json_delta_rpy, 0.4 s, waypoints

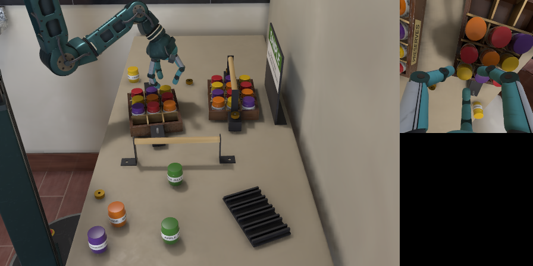R 412 28 938, 2 1 -100, -86 51 -1, 52, tips 0 -35 152, 28 16 152, -30 17 152. Base. Camera -4 -1166 1632, 34 74 -59, 91 -42 -1

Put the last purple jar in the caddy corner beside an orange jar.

{"arm": {"position": {"x": -89.8, "y": -124.0, "z": 17.6}, "rotation": {"roll": -0.1, "pitch": 0.2, "yaw": -23.0}, "grip": 0.44, "thumb": {"thumb_x": 0.0, "thumb_y": -5.1, "thumb_z": 0.4}, "index": {"index_x": 7.5, "index_y": 4.2, "index_z": 0.9}, "middle": {"middle_x": -4.9, "middle_y": 3.0, "middle_z": 0.5}}, "base": {"forward": -0.2, "left": 0.0, "turn_left": 0.0}}
